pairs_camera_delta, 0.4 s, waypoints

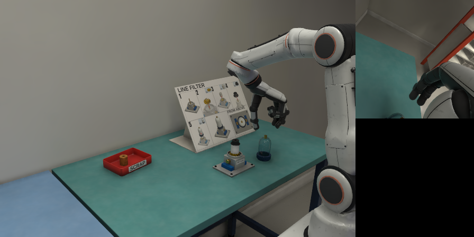R 357 22 1331, 3 94 34, 96 -12 26, 66, tips 21 23 176, 33 110 177, 9 110 178, -14 57 94, -30 55 85. Base. Camera 614, 0 -94 -33

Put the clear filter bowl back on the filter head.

position x=+3 y=+89 z=+32 rotation rx=-0.1 ry=+0.0 rz=+0.0 grip=-1 thumb thumb_x=+0 thumb_y=+0 thumb_z=+0 index index_x=+0 index_y=+1 index_z=+0 ring ring_x=+0 ring_y=+1 ring_z=-1 little little_x=+0 little_y=+0 little_z=+0 | base forward=+0 left=+0 turn_left=+0.0
